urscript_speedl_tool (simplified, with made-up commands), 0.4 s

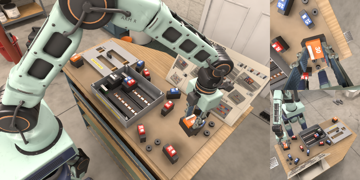R 213 601 378, 0 100 0, 44 0 -90, 37. Base. Camera 774, -1 75 66, 100 1 0

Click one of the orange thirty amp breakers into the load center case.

speedl(in_tool([-0.047, -0.224, -0.010, -0.01, -0.01, -1.30]), a=5)
rq_move(209)
set_base([0.000, 0.000, 0.000])
